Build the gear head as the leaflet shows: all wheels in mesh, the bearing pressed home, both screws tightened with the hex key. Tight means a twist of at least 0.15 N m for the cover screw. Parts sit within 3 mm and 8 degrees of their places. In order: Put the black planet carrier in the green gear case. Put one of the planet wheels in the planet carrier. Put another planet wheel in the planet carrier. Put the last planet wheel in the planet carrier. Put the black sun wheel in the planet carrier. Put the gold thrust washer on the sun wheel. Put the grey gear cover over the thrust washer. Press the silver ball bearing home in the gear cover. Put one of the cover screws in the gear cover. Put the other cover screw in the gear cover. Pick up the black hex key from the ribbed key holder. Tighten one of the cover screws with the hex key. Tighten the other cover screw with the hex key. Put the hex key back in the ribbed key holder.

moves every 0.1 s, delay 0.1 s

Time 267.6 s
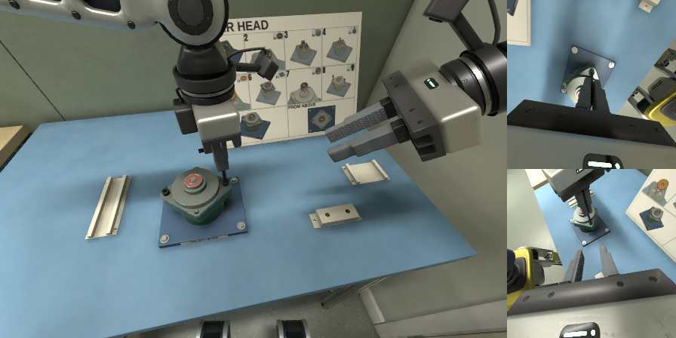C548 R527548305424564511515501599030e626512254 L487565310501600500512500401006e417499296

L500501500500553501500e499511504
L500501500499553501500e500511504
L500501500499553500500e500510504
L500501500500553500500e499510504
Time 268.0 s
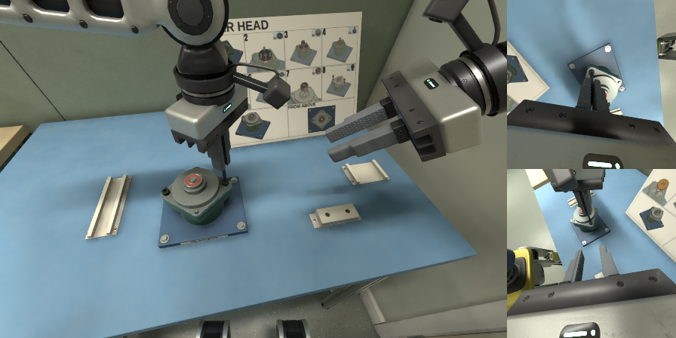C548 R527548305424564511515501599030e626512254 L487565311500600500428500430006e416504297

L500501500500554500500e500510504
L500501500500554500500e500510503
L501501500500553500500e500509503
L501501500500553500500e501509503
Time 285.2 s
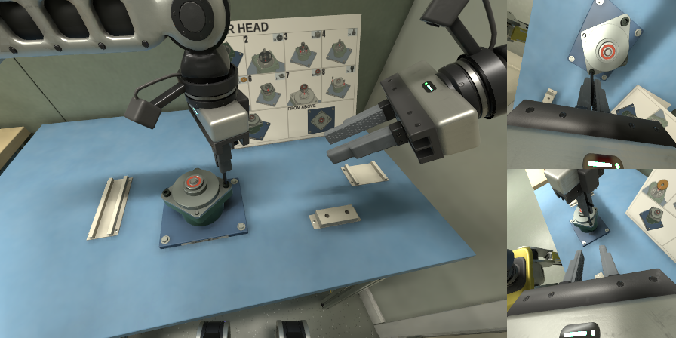C548 R527549305424564511515501599030e626513254 L488566311500600500451500587006e416513300

L499487500500494501500
L498486500501485502500
L496488500503476503500
L495491499504467505500e504484496
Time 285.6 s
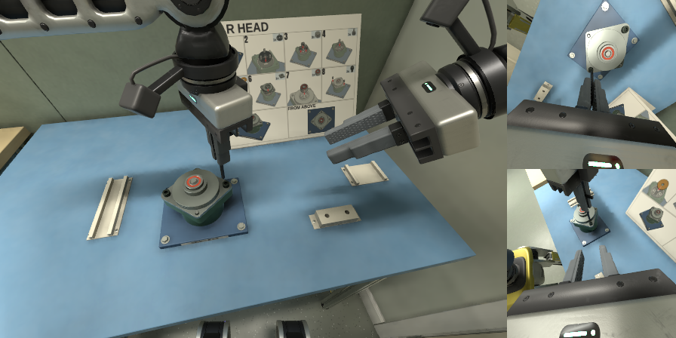C548 R527549305424564511515501599030e626513254 L487560311496600502428495569006e417509300

L493494498504460506500e507482496
L493494499503457507500e508483497
L493494498502456507500e509485498
L493495497501456508500e510487498
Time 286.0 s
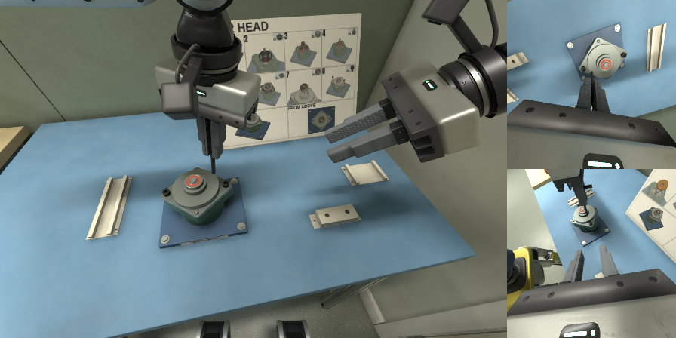C548 R527549305424564511515501599030e626513254 L484557310486599501403486518006e420501298

L493495496500457508500e509489498
L493496496499457508500e507492498
L494496495498457507500e504493498
L494497495496457507500e500495498
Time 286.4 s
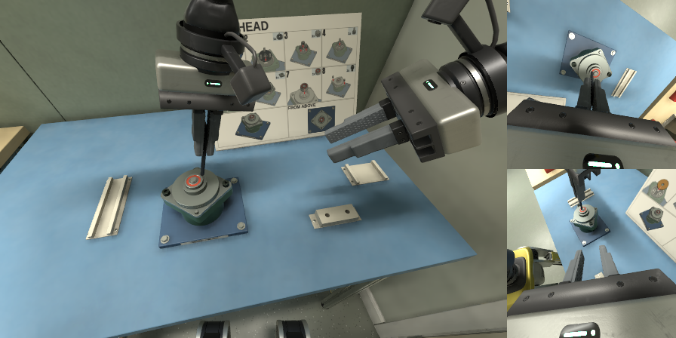C548 R527548305424564511515501599030e626512254 L480555308478597487415474455006e423497297

R499500500500500500504 L495498495495457506500e497497498
R495501499 L496498494495456505500e492499497
R489501499 L497498494494456504500e488500495
R481502500 L497499495493457503500e484501494
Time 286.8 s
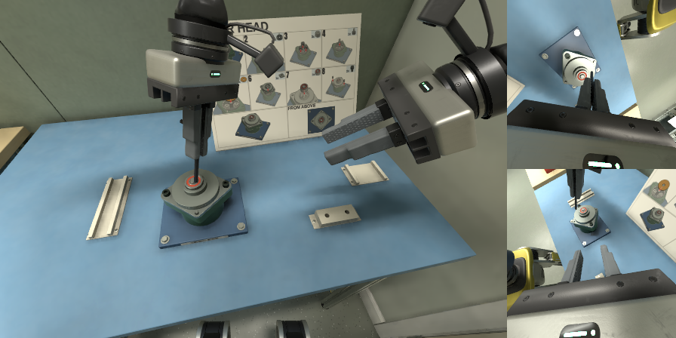C548 R523549305424564511515501599034e625511256 L478554305489592463470462413006e420496296

R474502500 L498500496492457502500e480503492
R470502500 L499500497492457500500e475503490
R468502499 L500500498493457499500e472503486
R468503498 L500500499493457498500e469503482
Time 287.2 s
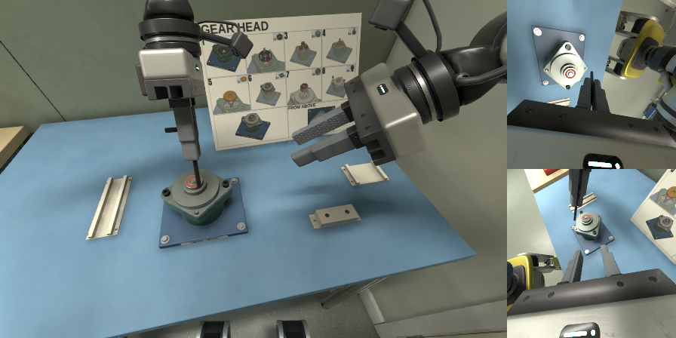C548 R510550304424564511515501599034e617501266 L478554303518587455529451418006e410497291

R469504498 L500501499493457497500e466505479
R470502499 L500501500494457495500e462513476
R471501500 L499501501495457494500e461516472
R471501501e465475515 L498502502496458494500e465512469
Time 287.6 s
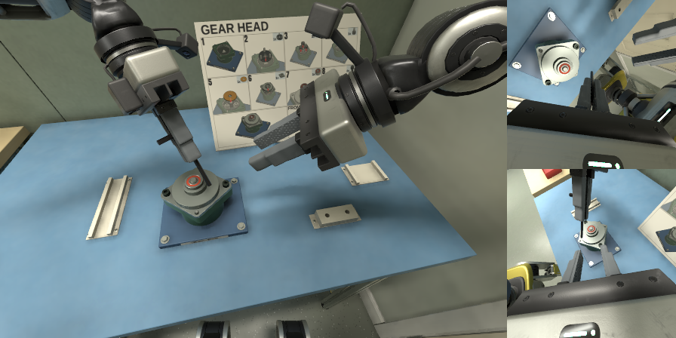C548 R498551304424564511515501599034e604490276 L478555303547582467565443451006e394502280

R473502502e464475512 L499502503496462494500e472507469
R480501501e472482507 L499501503497472495500
R487499501e483489503 L500501502498482497500
L500501501499491499500
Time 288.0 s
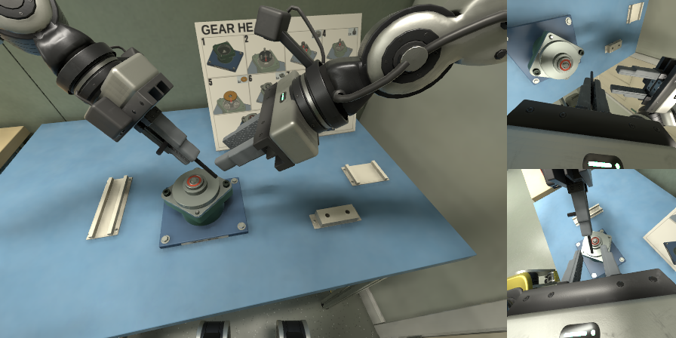C548 R489552304424564511515501599034e591482280 L478555304563577488575436486006e385504270

R499500500 L500500501500497500500
hold
hold
R497502501
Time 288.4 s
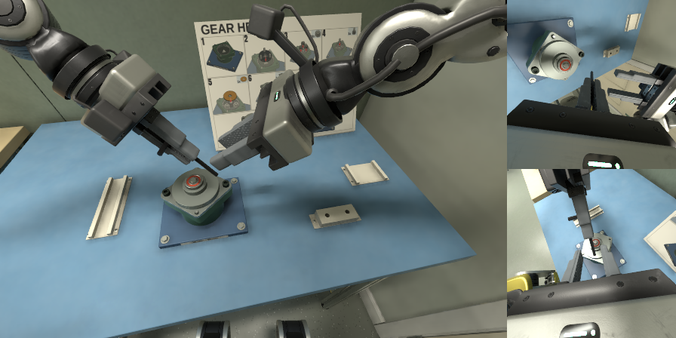C548 R488551304424564511515501599034e591482280 L478555305563577490576436488006e384504269

R493505501
R488508501
R486510501
R486512501
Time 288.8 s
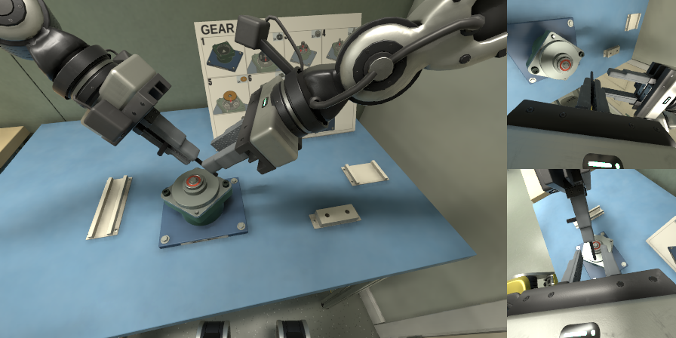C548 R483555305424564511515501599034e584480283 L478555305563577490576436488006e385504269

R488511502
R491507502
R495504501
hold
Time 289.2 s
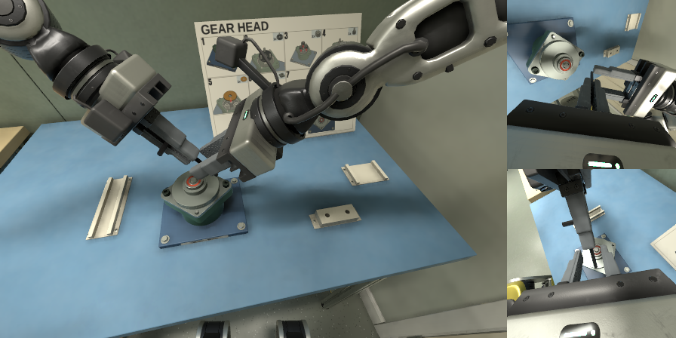C548 R479558306424564511515501599034e577480285 L478555305563577490576436488006e385504269

hold
R500500500500500500466
hold
hold
hold
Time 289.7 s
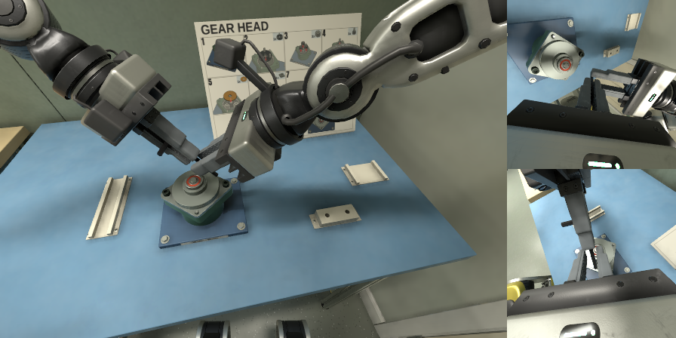C548 R479558306424564511515501599006e577480285 L478555305563577490576436488006e385504269

hold
hold
L500500500500500500525
hold
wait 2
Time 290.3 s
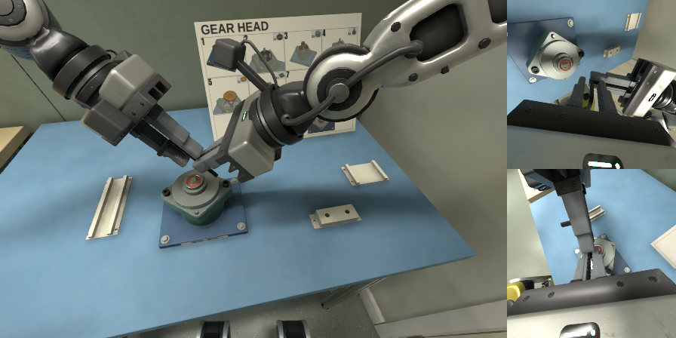C548 R479558306424564511515501599006e577479285 L478555305563577490576436488031e385504269

hold
hold
L497495501
L493490501
L487483502
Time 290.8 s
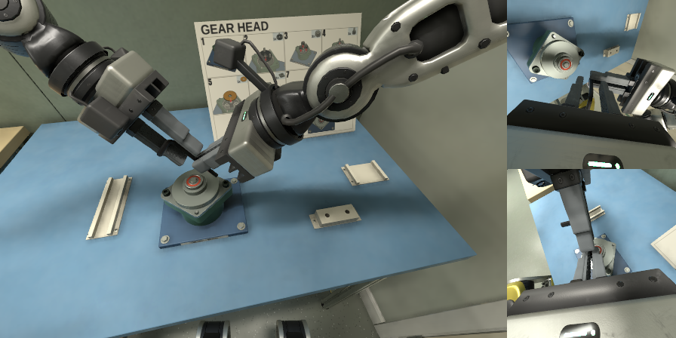C548 R479558306424564511515501599006e577480285 L477553305563577490576436488031e384505268

L481479503500499501500
R502500500500497499500 L476482501500498504500
R507500501501492498500 L473489498500497507500
R515500502502482496500e537543516 L470496494500495511500e493498482
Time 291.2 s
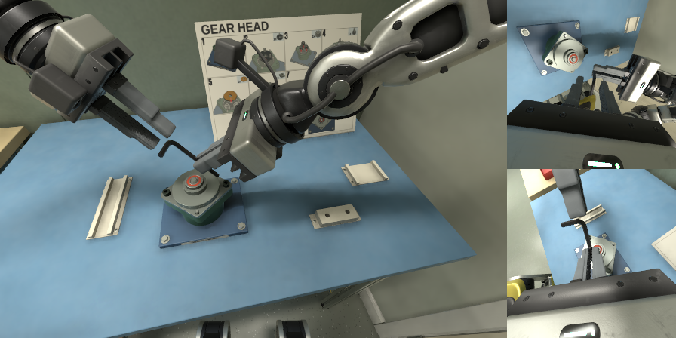C548 R481558306425565507509500600006e582484287 L467546305559580492579440490031e380505262

R524502503502472493500e539557518 L467501490500494515500
R532502504502465491500e527552514 L466503490500493516500
R536503505502460490500 L465504490499493516500
R537504505504459490500 L464504490499493516500e494509490
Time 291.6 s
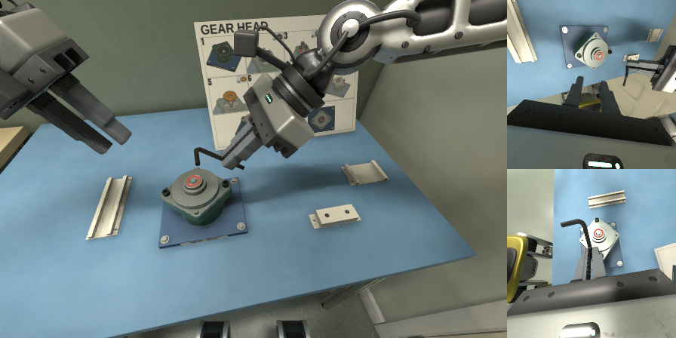C548 R494559307439575474460498591006e593505294 L451546301540591497591460499031e377506254

R538506505505459491500 L465503491499493516500
R538508506507459492500 L466503490500493517500
R537510507509458494500 L466503490500493517500
R537510508510458495500 L466502490499493516500
